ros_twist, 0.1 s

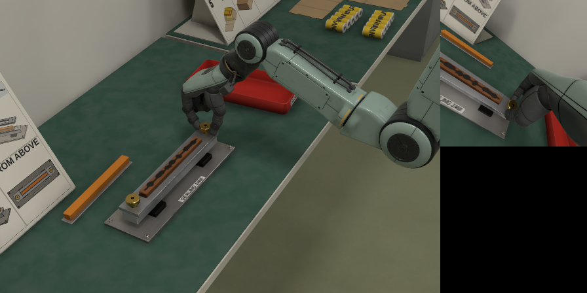R 619 145 922, 0 -1 -100, 96 27 0, 11, tips 21 36 149, 21 76 149, 8 54 76, -13 51 67. Camera -263 871 1737, 60 -52 -61, -68 -74 -4

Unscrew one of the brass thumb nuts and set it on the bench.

twist: {linear: {x: 0.000, y: 0.000, z: 0.000}, angular: {x: -0.01, y: 0.00, z: 0.65}}
gripper: {position: 0.000}
thumb: {thumb_x: 0.000, thumb_y: 0.000, thumb_z: 0.000}
index: {index_x: 0.000, index_y: 0.000, index_z: 0.000}
middle: {middle_x: 0.000, middle_y: 0.000, middle_z: 0.000}
ring: {ring_x: 0.000, ring_y: 0.000, ring_z: 0.000}
